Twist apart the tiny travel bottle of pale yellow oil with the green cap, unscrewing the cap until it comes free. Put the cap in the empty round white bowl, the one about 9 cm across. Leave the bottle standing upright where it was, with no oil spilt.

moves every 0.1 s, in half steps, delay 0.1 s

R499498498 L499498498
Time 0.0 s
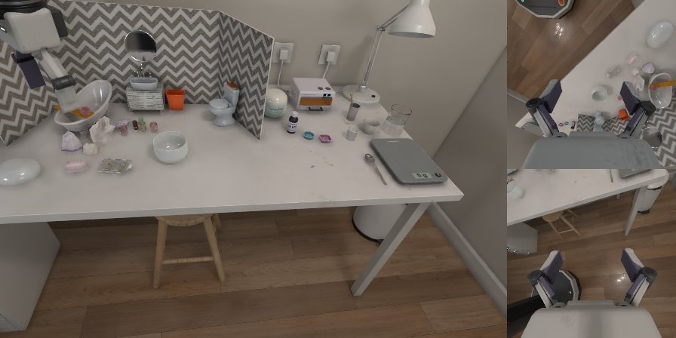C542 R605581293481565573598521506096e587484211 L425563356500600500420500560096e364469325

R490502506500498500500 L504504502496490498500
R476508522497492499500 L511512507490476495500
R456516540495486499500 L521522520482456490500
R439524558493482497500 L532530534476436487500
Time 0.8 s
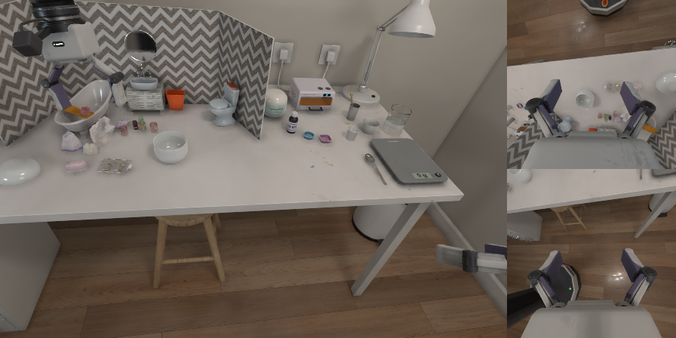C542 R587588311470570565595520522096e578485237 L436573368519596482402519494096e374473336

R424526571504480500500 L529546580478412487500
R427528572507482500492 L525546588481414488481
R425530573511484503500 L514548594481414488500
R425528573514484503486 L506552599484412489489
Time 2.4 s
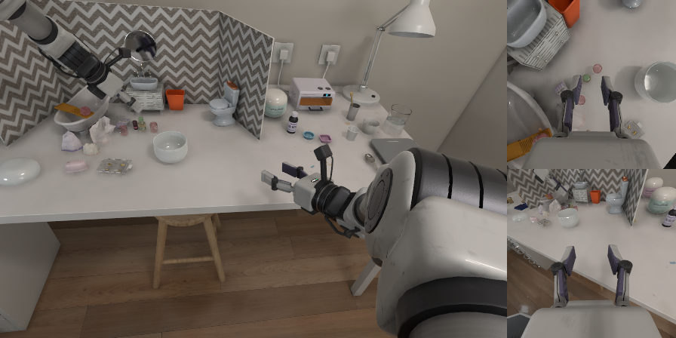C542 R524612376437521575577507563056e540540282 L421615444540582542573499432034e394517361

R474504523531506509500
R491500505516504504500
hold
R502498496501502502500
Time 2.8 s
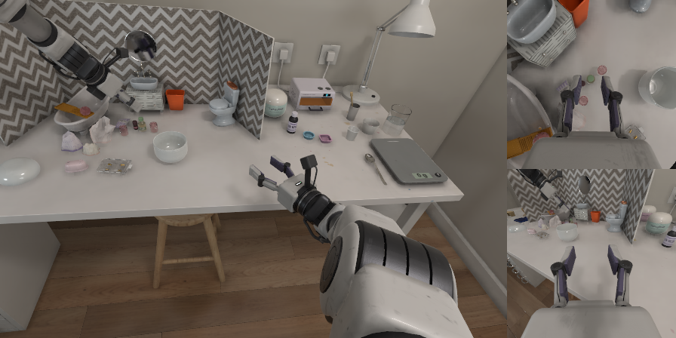C542 R519613381438504578578500562056e536560280 L420616445539581544576500435034e394518362

hold
hold
R500494493
hold
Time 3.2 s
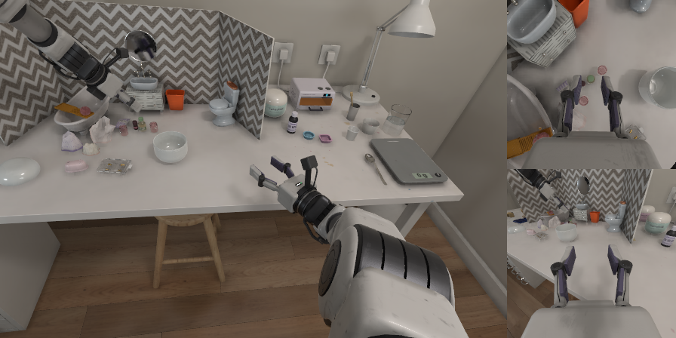C542 R519614381438504579579500562056e535561279 L420616445539581544576500435034e394518362

L500494496
L501492495
hold
L500496496
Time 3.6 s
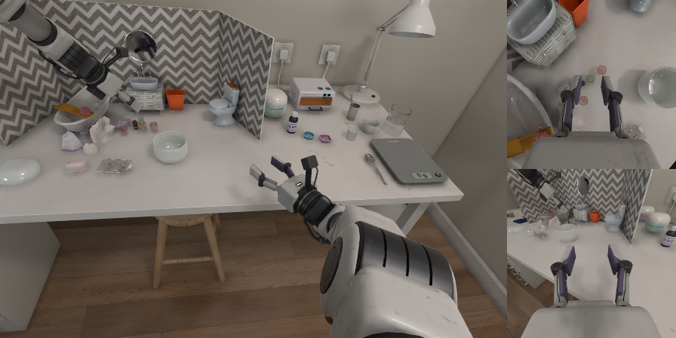C542 R519613381438504579579500562056e536560280 L420615445539581544576500434034e394517362

hold
hold
L502512499
L505528504
L507542508501498502500
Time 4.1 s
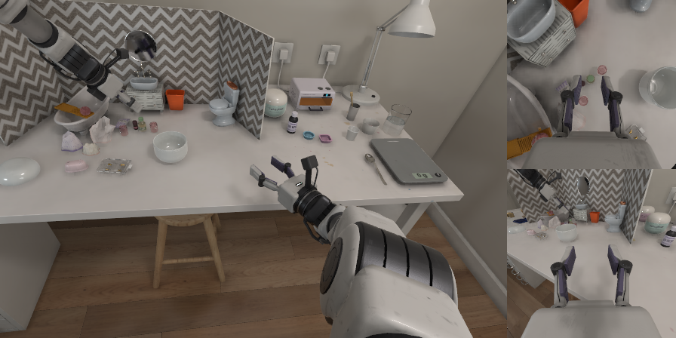C542 R519613381438504579579500562056e536560280 L420617445539581544576500435034e394518362

L508548509
L507540508
L504528502500500500500
L502514499
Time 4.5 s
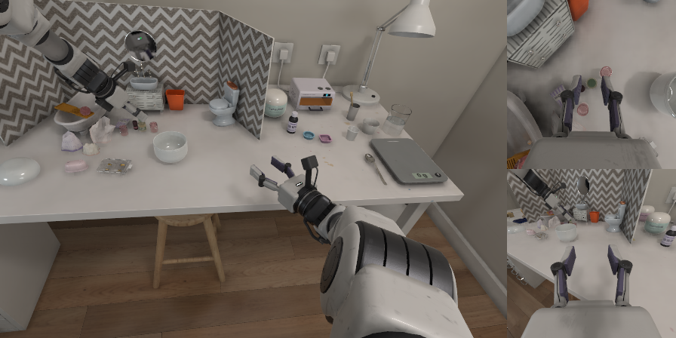C542 R519614381438504579579500562056e536560280 L422627448538581544576500435034e400528363

R499496494 L502504496
hold
L500498496
hold
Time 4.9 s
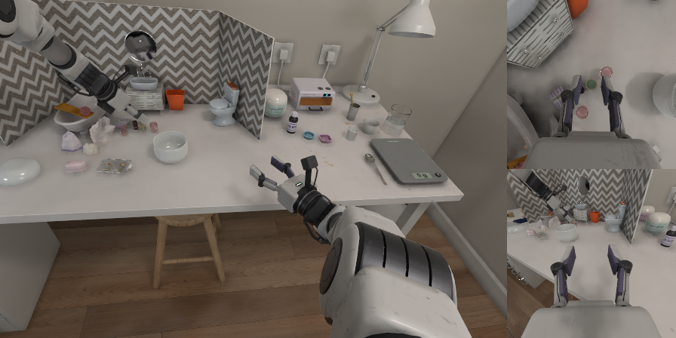C542 R519613381438504579579500562056e536560280 L422628448538581544576500435034e402531363

L500498496500500500466
hold
hold
hold
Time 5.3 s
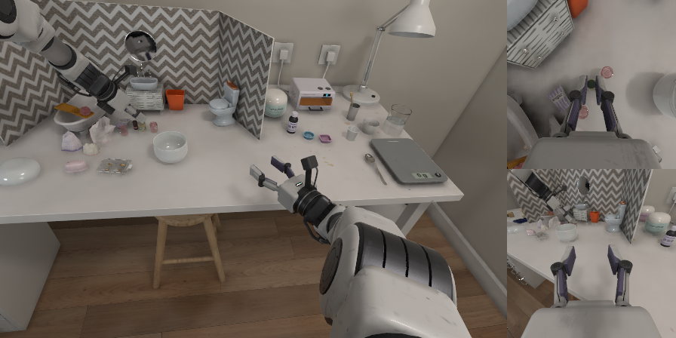C542 R519614381438504579579500562056e536560280 L422628448538581544576500435013e402532363

hold
hold
hold
hold
L500476496
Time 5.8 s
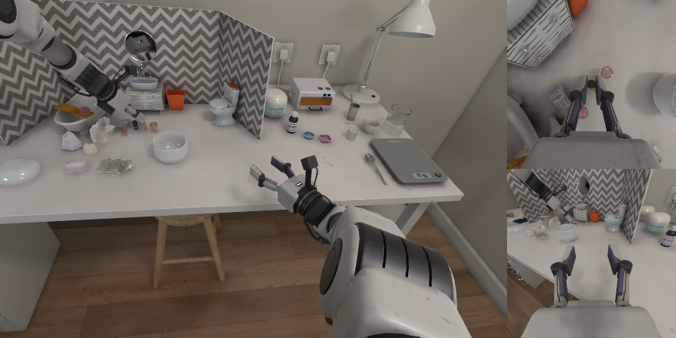C542 R519614381438504579579500562056e536560280 L422628448538581544576500435013e402532363

L503452493
L513426487500508500500
L529416478499516503500
L556428464498520504500
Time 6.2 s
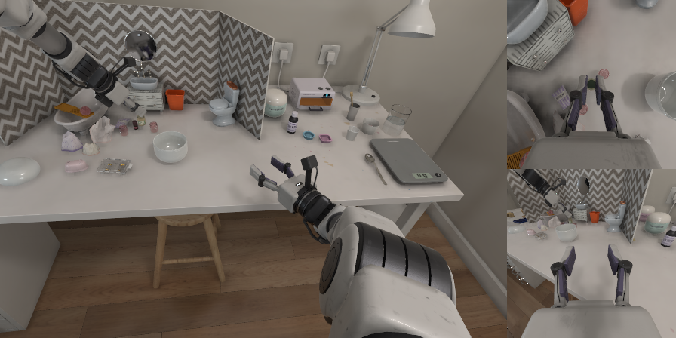C542 R519614381438504579579500562056e536560280 L423620447539581544575500434013e399523363

L580450450497522502500
L593470442497522502500
L597482440497522502500
L594490439498524501500
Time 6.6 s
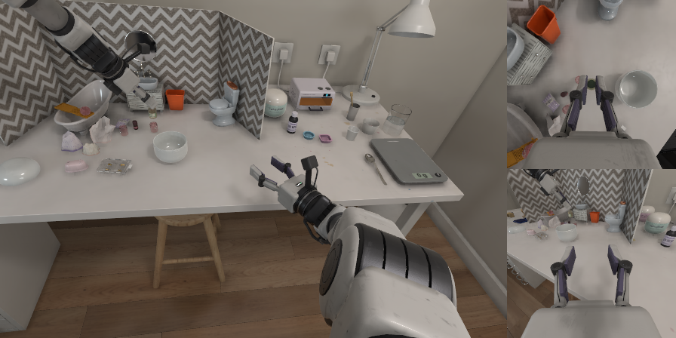C542 R519613381438503579579500562056e536561279 L438609438543583537564501424013e401510361

L596490438498524501500
L596490438497524499500
L597490437499524498500
L597492437499524498500
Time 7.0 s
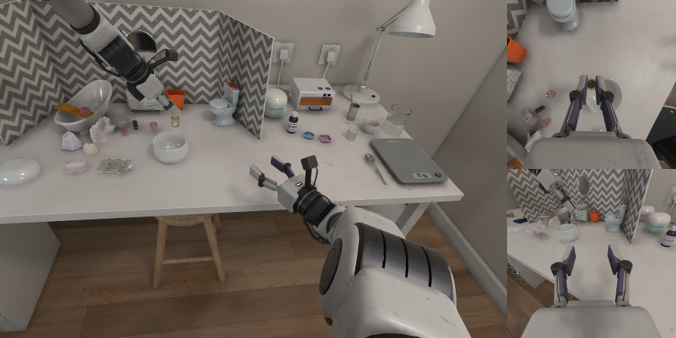C542 R519613381438504579579500562056e536560280 L457607426547584529551501414013e412504359

L596492438499522498500
L597492437499522498500
L596490438499524498500
L596490438501524497500
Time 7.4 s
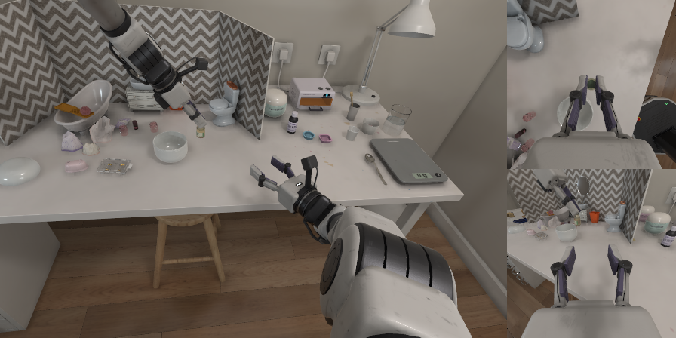C542 R519614381438504579579500562056e536560280 L477606414551584521537500407013e426500357

L596492435501524497500
L597494432500522496500
L592494431500522496500
L589494426501524495500
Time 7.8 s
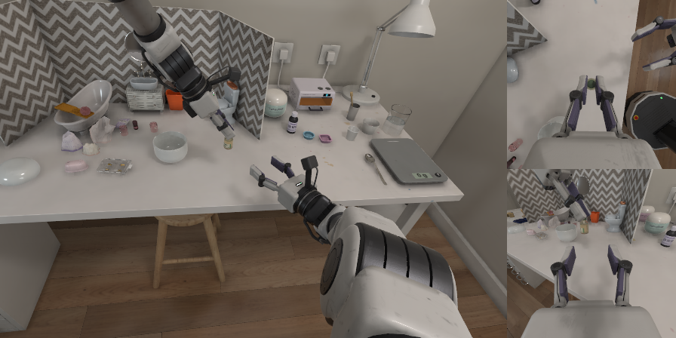C542 R519613381438504579579500562056e535560280 L497605401554583512522500402013e441498351

L581494426501522495500
L568496431500516496500
L551498441
L532500455499504498500
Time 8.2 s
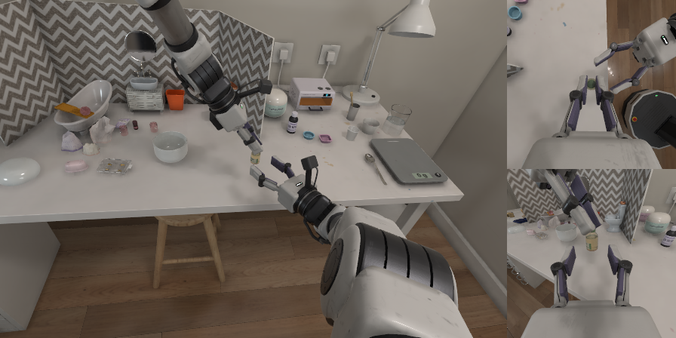C542 R519613381438503579579500562056e535560280 L514604387558582505508501400013e454497344

L519500470
L509500483
L504498491
hold
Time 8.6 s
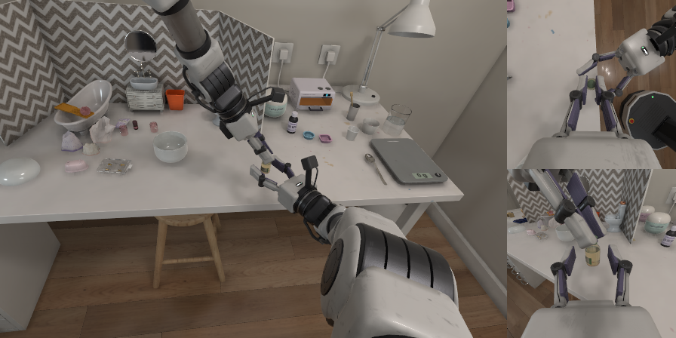C542 R519613381438504579579500562056e535560280 L519604381558581503506500400013e459496341

hold
R499496494500500500480
hold
R500496496
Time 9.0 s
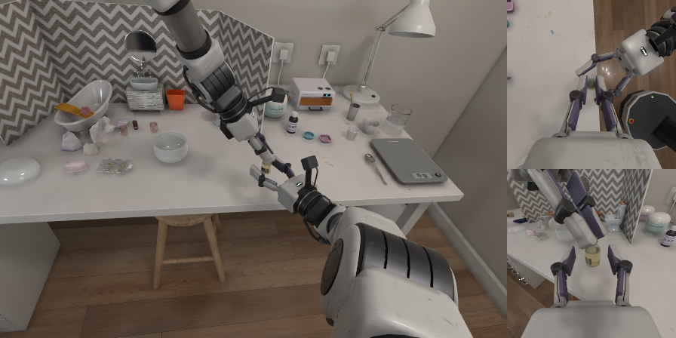C542 R519614381438504579579500562056e535560280 L519604381558581503506500400013e459496341

hold
R499496494502500499464
hold
hold
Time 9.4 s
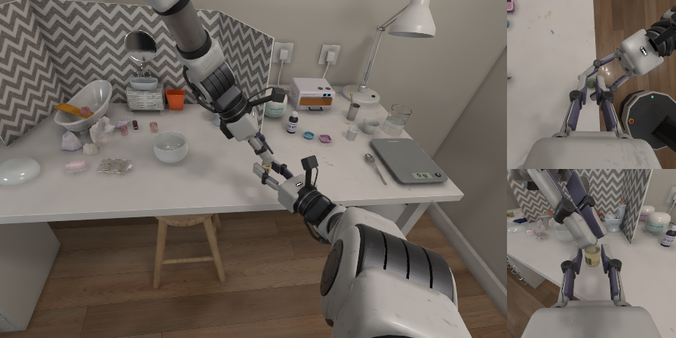C542 R519614381438504579579500562025e535560280 L519604381558581503506500400013e459496341

hold
L501500497502500499514
L501500497502500499512
R499496494500500500500
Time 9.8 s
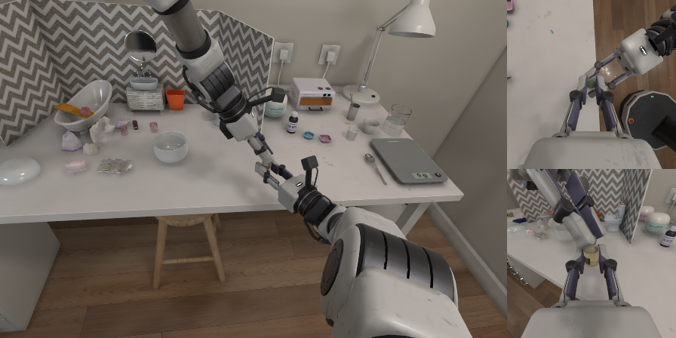C542 R519614381438503579579500562022e535560280 L519604381558581503506500400017e459496341

hold
R500496496 L501498497499502503500
L502496496499518514500
L502496496502538527500
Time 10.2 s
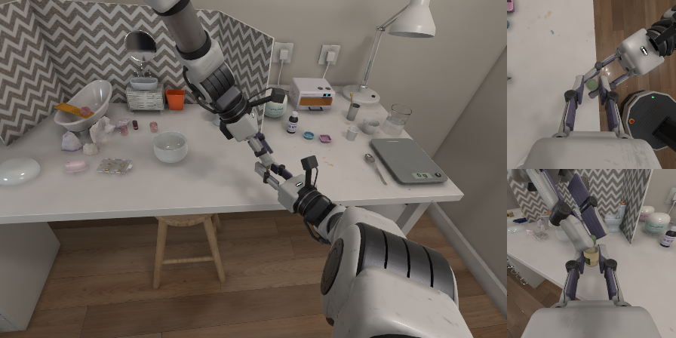C542 R519613381438504579579500562022e535560280 L519604381558581503505500400025e459496341

L502498496508560540500
L501500497513576548500
L499498498521584550500
L499498498527588545500
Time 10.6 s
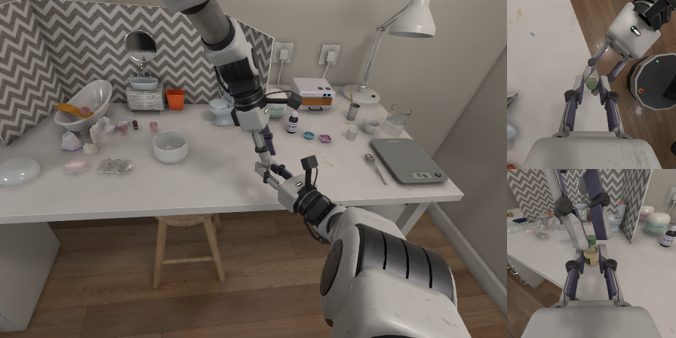C542 R519614381438504579579500562022e535561280 L520604381534593489466501406025e464501339

L500496496529588536500
L501496495528582527500
L500498493518554515500
hold
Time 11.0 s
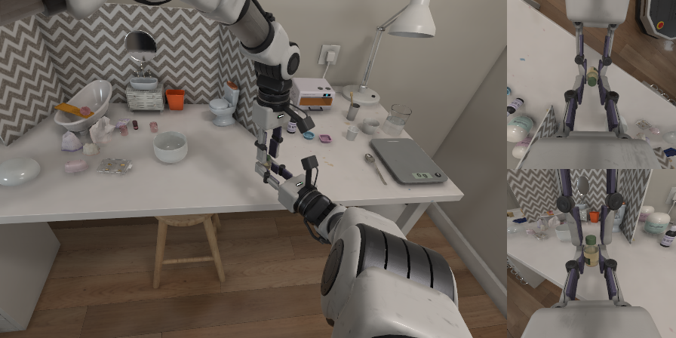C542 R519614381438504579579500562022e535560280 L519604381503600498418501443025e473506333

L498498497
hold
hold
hold
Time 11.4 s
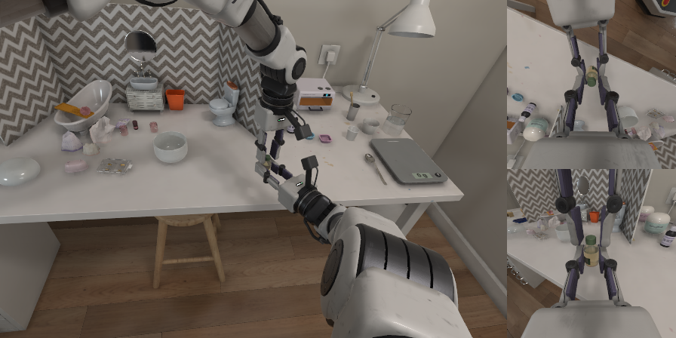C542 R519614381438504579579500562022e535561280 L519604381500600501413500451025e474505332

hold
hold
L498500497
hold
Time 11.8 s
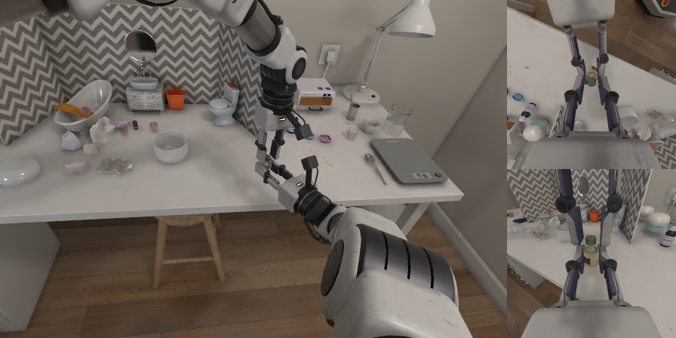C542 R519614381438504579579500562022e535560280 L519604381500600501413500451025e474505332

hold
hold
L499498498500500500474
hold
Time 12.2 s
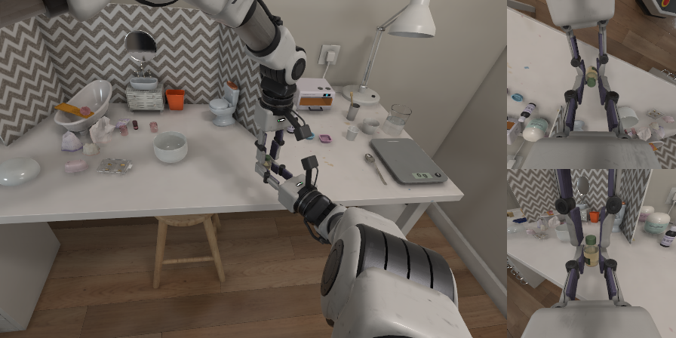C542 R519614381438504579579500562022e535561280 L519604381500600500413500451025e474506332

hold
hold
L500498496500490500500
L500498496500456500500
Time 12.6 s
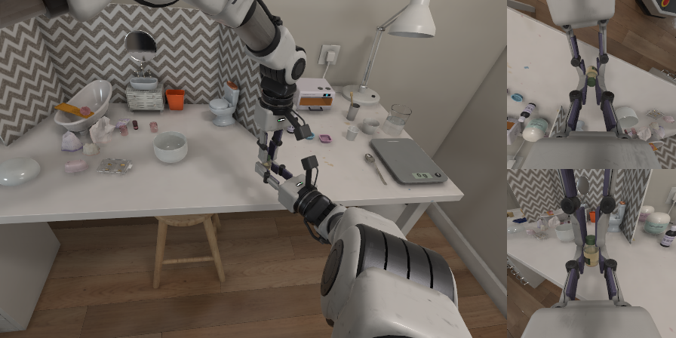C542 R519614381438504579579500562022e535561280 L519604381500600500413500451014e474506332

L500498496500424500500
L500500496500410500500
L499500498500410500500
L499498498500410500500
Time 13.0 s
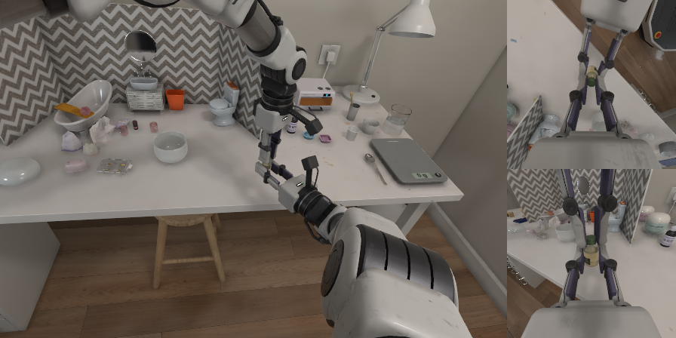C542 R519614381438504579579500562022e535561280 L519604381500600500443500418013e474506332

L499498498502408499500
L500498496502408499500
L500498496502408499500
L501498497502410499500
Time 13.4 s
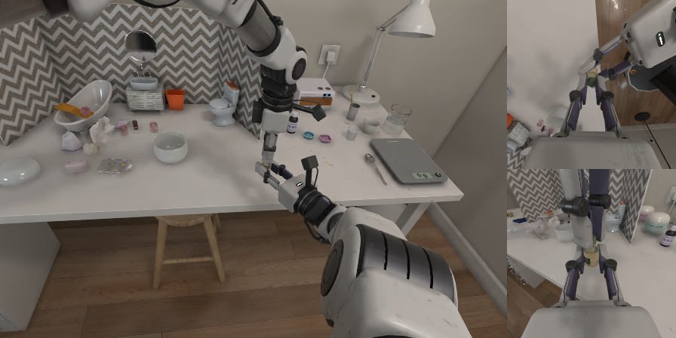C542 R519614381438504579579500562022e535561280 L519604381500600500506500400013e474506332

L499498498500422500514
L499498498500454500510
hold
hold
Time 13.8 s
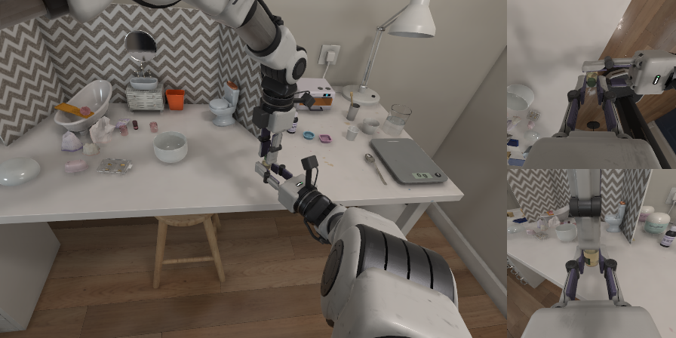C542 R519614381438504579579500562022e535561280 L519604381499600500555500417024e474506332

L498498497502514499500
L500498496500554500500
L501498497500592500500
L499498498500610500500
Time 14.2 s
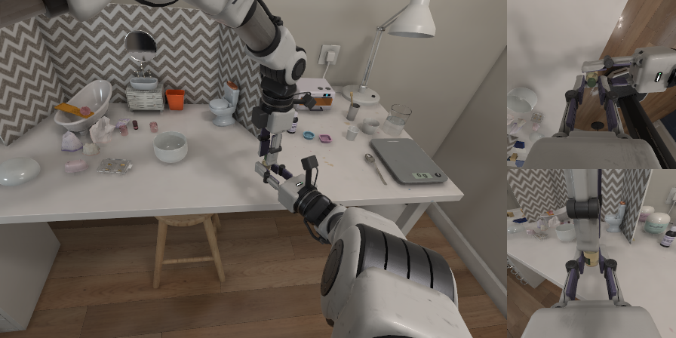C542 R519613381438504579579500562022e535560280 L519604381500600500542501409024e474506332

L498498497500612500500
L498498497500614500500
L501498497500614500500
L499498498500614500500
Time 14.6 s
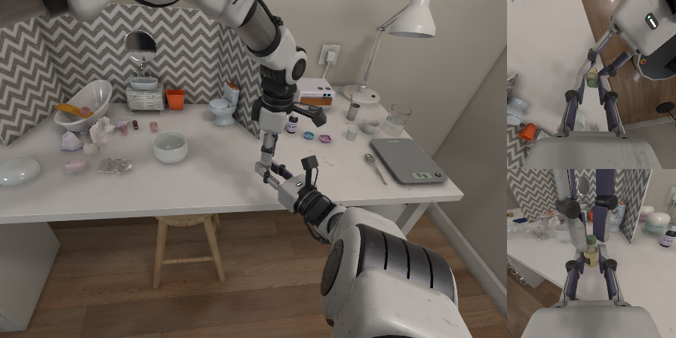C542 R519614381438504579579500562022e535561280 L519604381500600500464500407024e474506332

L499498498500612500500
L498498497500612500500
L498496497500614500500
L500496496500614500500
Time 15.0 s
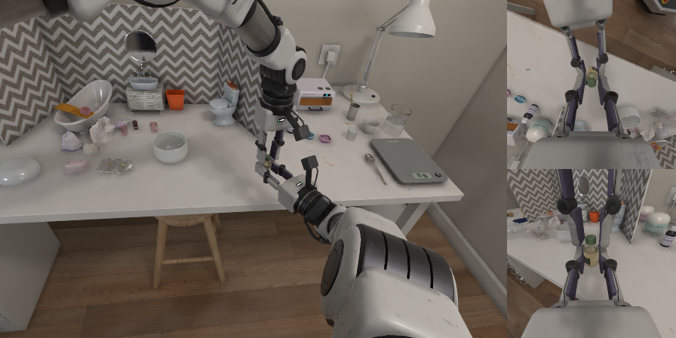C542 R519614381438504579579500562022e535561280 L519604381500600500407500463024e474506332

L501498497501612502500
L499498498501612502500
L499498498500614500500
L498498497500612500500
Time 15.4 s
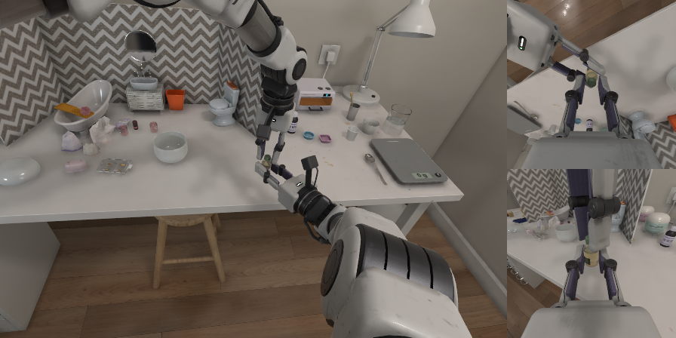C542 R519614381438504579579500562022e535561280 L520604381500600501410500544024e474506332

L498498497500612500500
L500498496500614500500
L500498496501612502500
L498498497501614502500
